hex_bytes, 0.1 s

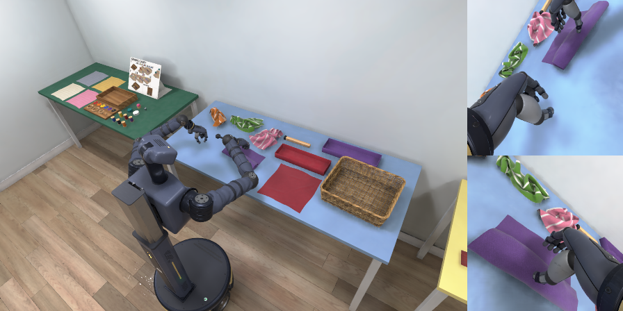R -86 1282 1398, 4 100 6, 59 -8 80, 60, tips 15 10 125, 21 85 126, 4 83 126, -12 82 121, -27 82 109. L -342 1234 1468, -8 100 -3, -92 -8 -39, 10, tips 15 -29 124, 15 -65 125, 6 -43 74, -10 -40 66, -21 -39 59. Base. Camera 1336, -7 69 72, 99 10 0

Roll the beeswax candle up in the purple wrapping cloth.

8017A57F08017F684C6DE8018267FD8008288008007E4800800800800800800800800800800800800800E43800800800800800800800800800800800800800800800800800800
